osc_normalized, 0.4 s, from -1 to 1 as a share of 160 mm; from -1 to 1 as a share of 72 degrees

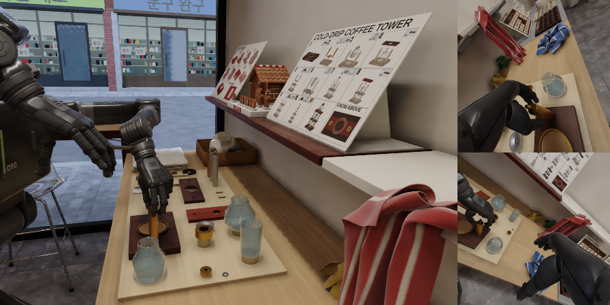R 360 -242 1095, 0 1 -100, 99 17 0, 96, tips 15 -12 123, 21 106 124, 4 106 125, -13 107 122, -28 104 102. L 434 -13 905, 0 0 -100, -67 74 1, 30, tips 15 -24 125, 24 -69 125, 6 -70 125, -10 -40 63, -22 -39 57. Base. Camera 642 -770 1281, 0 96 -27, 100 1 2

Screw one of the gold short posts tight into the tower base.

[-0.001, -0.001, 0.000, 0.000, 0.000, 0.000, -1.00, 0.000, 0.000, 0.000, 0.000, 0.000, 0.000, 0.000, 0.000, 0.000, 0.000, 0.000, 0.000, 0.000, 0.000, 0.000, 0.002, 0.010, -0.002, -0.001, -0.002, 0.667, 0.59, 0.000, -0.033, 0.000, -0.006, 0.022, 0.000, 0.006, 0.028, 0.000, 0.000, -0.005, 0.010, 0.005, 0.001, 0.017, 0.000, 0.000, 0.000]
